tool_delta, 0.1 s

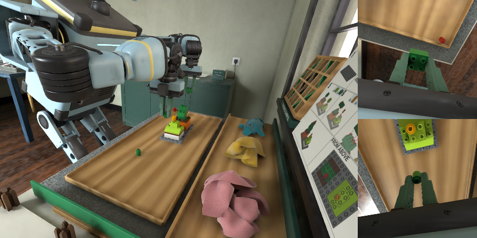R -32 237 607, 0 100 0, 94 0 -34, 14. L 73 219 968, 0 100 0, -94 0 34, 31. Base. Camera 373, 3 39 92, 100 -7 0

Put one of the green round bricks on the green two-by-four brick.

R539501500500500500486 L500500500500500500469
